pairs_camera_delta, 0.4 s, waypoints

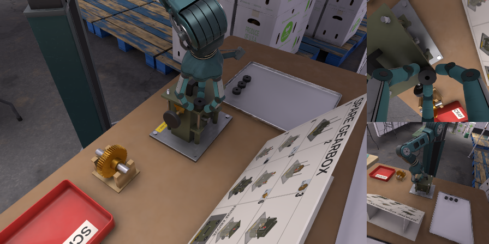R 40 -48 627, -1 71 70, -15 69 -70, 32, tips 0 -25 152, 21 12 152, -20 12 152. Base. Camera 571, 1 -71 -70

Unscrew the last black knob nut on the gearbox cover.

position x=+0 y=-1 z=+1 rotation rx=+0.0 ry=+0.3 rz=+0.4 grip=+13 thumb thumb_x=+0 thumb_y=-6 thumb_z=+0 index index_x=+6 index_y=+3 index_z=+1 middle middle_x=-7 middle_y=+4 middle_z=+1 | base forward=+0 left=+0 turn_left=+0.0
